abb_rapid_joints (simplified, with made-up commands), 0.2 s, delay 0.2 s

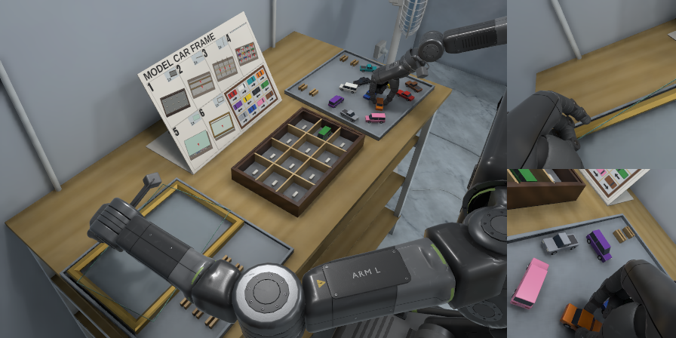R joints 64 95 -85 107 90 -29 -7, 390 -466 29, 0 0 -100, 96 28 0, 8, tips 15 30 125, 16 62 126, 7 44 74, -10 40 66, -21 39 60. L joints 84 46 -84 52 102 -48 2, 670 352 96, -2 -31 -95, -100 5 0, 55, tips 15 1 124, 15 -94 125, 6 -44 74, -10 -40 66, -22 -39 60. Torso joints 265. Base. Camera 129 701 868, 38 -60 -71, -85 -52 -1
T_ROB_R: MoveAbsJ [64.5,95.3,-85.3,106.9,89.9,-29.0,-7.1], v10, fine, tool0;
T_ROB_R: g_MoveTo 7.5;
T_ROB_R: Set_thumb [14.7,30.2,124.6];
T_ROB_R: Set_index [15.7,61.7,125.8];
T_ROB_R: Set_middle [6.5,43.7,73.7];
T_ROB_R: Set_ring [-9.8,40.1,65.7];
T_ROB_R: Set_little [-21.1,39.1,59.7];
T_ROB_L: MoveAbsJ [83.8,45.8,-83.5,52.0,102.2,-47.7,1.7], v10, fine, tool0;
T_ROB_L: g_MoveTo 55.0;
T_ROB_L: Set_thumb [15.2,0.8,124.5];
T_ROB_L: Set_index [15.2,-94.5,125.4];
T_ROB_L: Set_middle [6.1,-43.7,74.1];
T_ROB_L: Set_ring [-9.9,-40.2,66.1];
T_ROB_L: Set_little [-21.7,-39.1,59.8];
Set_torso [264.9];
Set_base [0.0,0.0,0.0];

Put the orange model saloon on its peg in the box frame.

T_ROB_R: MoveAbsJ [64.8,95.9,-84.6,107.4,90.3,-30.1,-7.1], v30, fine, tool0;
T_ROB_R: g_MoveTo 0.0;
T_ROB_R: Set_thumb [16.7,45.2,119.5];
T_ROB_R: Set_index [17.5,46.7,120.3];
T_ROB_R: Set_middle [6.6,43.9,68.5];
T_ROB_R: Set_ring [-9.8,40.1,60.4];
T_ROB_R: Set_little [-20.3,40.2,54.4];
T_ROB_L: g_MoveTo 54.8;
T_ROB_L: Set_thumb [15.2,1.0,124.6];
T_ROB_L: Set_index [15.2,-94.6,125.7];
T_ROB_L: Set_middle [6.1,-43.3,73.3];
T_ROB_L: Set_ring [-9.9,-40.2,66.2];
T_ROB_L: Set_little [-21.5,-39.1,59.8];
Set_base [0.0,0.1,0.0];
